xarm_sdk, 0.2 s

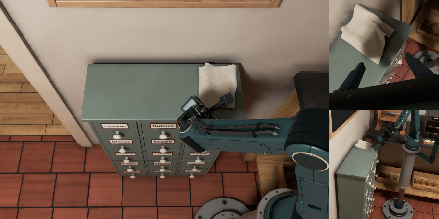R 365 -60 986, 10 -56 -82, -99 1 -13, 92. Camera 206 302 1792, 29 -31 -91, -71 -70 1
arm.set_servo_cartesian([364.7, -59.5, 985.6, -170.9, -33.9, -95.6])
arm.set_gripper_position(710)

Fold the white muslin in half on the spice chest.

arm.set_servo_cartesian([371.4, -78.2, 993.8, -170.4, -28.1, -103.5])
